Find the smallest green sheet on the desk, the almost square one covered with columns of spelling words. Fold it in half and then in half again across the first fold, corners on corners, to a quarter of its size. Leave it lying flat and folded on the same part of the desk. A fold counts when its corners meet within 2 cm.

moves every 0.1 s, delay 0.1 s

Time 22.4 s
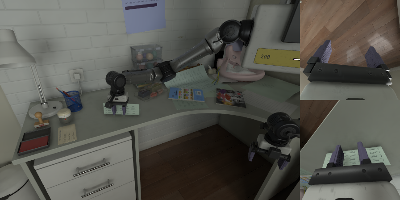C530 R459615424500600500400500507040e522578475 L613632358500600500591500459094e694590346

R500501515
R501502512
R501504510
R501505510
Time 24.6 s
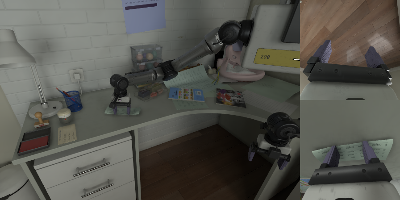C530 R460624436500600500400500507064e526580484 L613632358500600500591500459094e694590346

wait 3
R500501500
R500502500
R500503500
R500503500
R500504500
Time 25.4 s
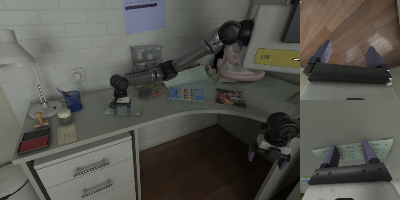C530 R460625436500600500400500507064e526580484 L613632358500600500591500459094e694590346

hold
hold
R502504500500500500497
hold
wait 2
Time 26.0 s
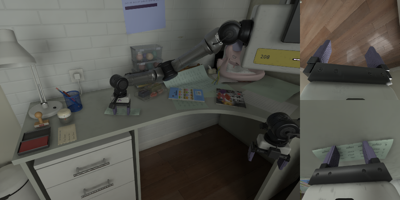C530 R460625436500600500400500507064e526580484 L613632358500600500591500459094e694590346

hold
R501504501499500500497
hold
R502504500500500500497
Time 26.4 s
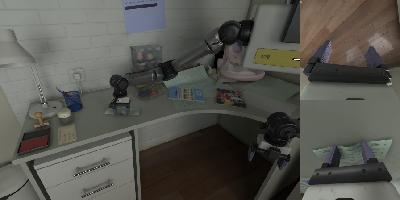C530 R460625436500600500400500507059e526580484 L613632358500600500591500459094e694590346

hold
R502504500500500500497
hold
R501504501500500500497
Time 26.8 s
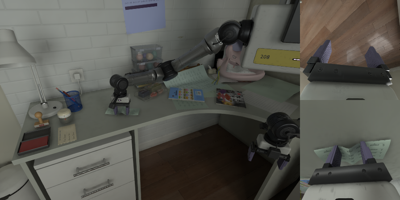C530 R460625436500600500400500507054e526580484 L613632358500600500591500459094e694590346

hold
R502504500500500500497
hold
R502504501500500500497
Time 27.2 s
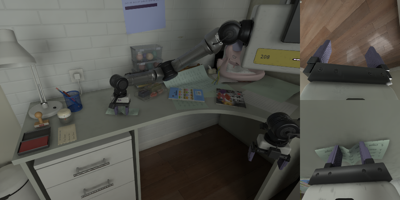C530 R460625436500600500400500507048e526580484 L613632358500600500591500459094e694590346

hold
R501504500500500500497
hold
R501504501500500500497
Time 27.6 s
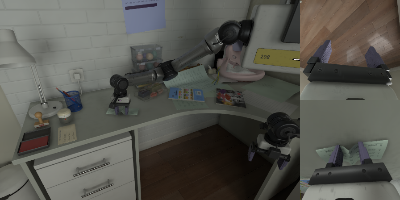C530 R460625436500600500400500507043e526580484 L613632358500600500591500459094e694590346

hold
R502504500500500500497
hold
R502504500500500500497
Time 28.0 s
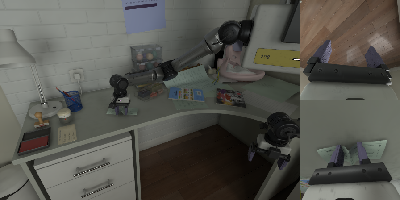C530 R460625436500600500400500507038e526580484 L613632358500600500591500459094e694590346

hold
R501504501500500500497
hold
R501504500499500500497
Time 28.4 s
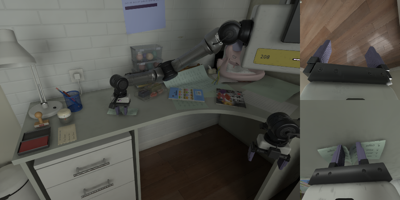C530 R460625436500600500400500507033e526580484 L613632358500600500591500459094e694590346

hold
R502504501500500500497
hold
R502504500500500500497
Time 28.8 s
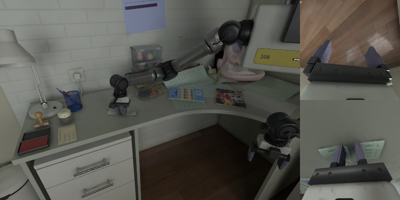C530 R460625436500600500400500507028e527580484 L613632358500600500591500459094e694590346

hold
R501504500500500500497
hold
R501504501500500500497
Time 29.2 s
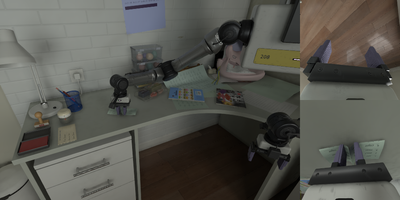C530 R460625436500600500400500507024e526580484 L613632358500600500591500459094e694590346

hold
R502504500500500500497
hold
R501504500500500500497
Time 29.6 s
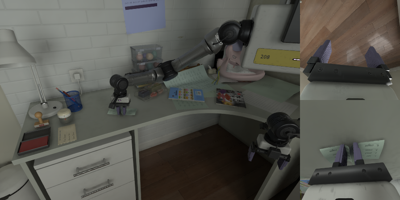C530 R460625436500600500400500508020e526580484 L613632358500600500591500459094e694590346

hold
R501504501499500500497
hold
R502504500500500500497
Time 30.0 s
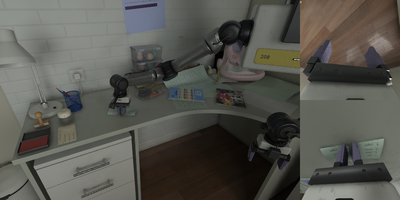C530 R460625436500600500400500508016e526580484 L613632358500600500591500459094e694590346

hold
R502504500500500499497
hold
R501504501500500500497
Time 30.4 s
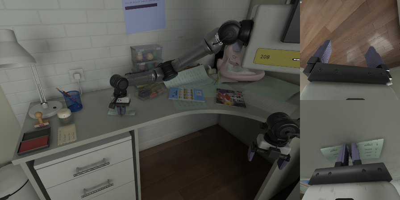C530 R460625436500600500400500508012e527580484 L613632358500600500591500459094e694590346

hold
R502504500500500500497
hold
hold
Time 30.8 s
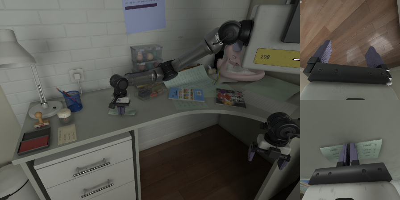C530 R460625436500600500400500508005e526580484 L613632358500600500591500459094e694590346

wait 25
R502498501
R501491501
R496480500500500505497
R491473499500500510500
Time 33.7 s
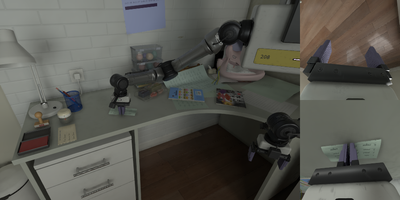C530 R460623436500600500400500508005e526580484 L613632358500600500591500459094e694590346

R487470498501500514500
R485470498501500516507
R484472497501500518507
R485475497501500518500
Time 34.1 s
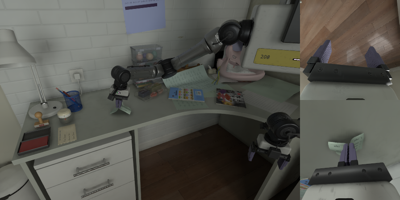C530 R455611436482598501402482507002e526577487 L613632358500600500591500459094e694590346

R487479496501500517500e500495508
R489484496501500517507e501497508
R493492497501500517507e505502509
R499499498501500517500
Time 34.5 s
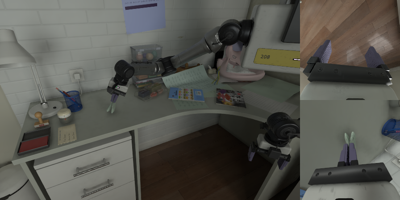C530 R450602434458591503410458507003e525576490 L613632358500600500591500459094e694590346

R504506498501500516500
R507511498501500515500
R510516499501500509500
R513519500
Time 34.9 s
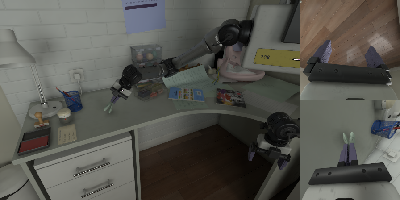C530 R451604434438579504422438506003e530580494 L613632358500600500591500459094e694590346

R517519499
R521519498e518516502
R524518498e523521499
R526520499500500499500
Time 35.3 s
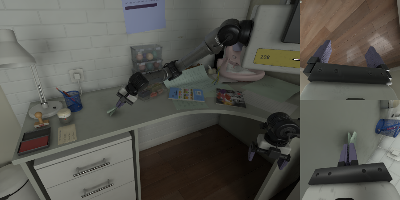C530 R457611433436576505424436506003e536585495 L613632358500600500591500459094e694590346

R524518499499500495500
R518515499499500490500
R513511499499500485500
R510508499499500483500
